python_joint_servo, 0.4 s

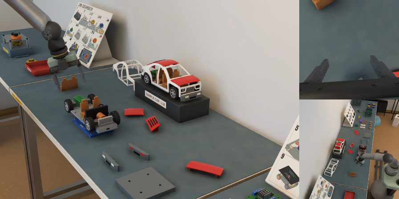R joints -55 34 -64 127 53 32 -113, 487 -6 85, 25 -8 -97, 89 -38 26, 94. Torso joints 525. Base. Camera -82 -1468 671, 50 77 -39, 84 -54 0
arm.servo_j([-0.957, 0.591, -1.114, 2.213, 0.933, 0.561, -1.965])
arm.gripper.move(0.094)
torso.move(0.525)
base.move(0.000, 0.000, 0.000)

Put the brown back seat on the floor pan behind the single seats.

arm.servo_j([-0.990, 0.721, -1.036, 1.972, 0.813, 0.836, -1.933])
